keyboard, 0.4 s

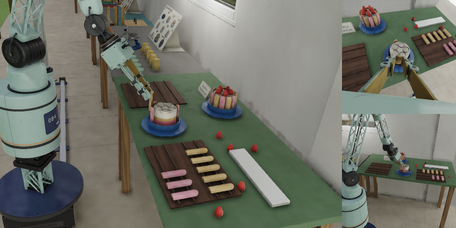R -64 591 1280, 62 78 -11, -17 0 -98, 25. Base. Camera 743, 3 47 88, 100 -7 0

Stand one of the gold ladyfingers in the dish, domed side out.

> f23 x3
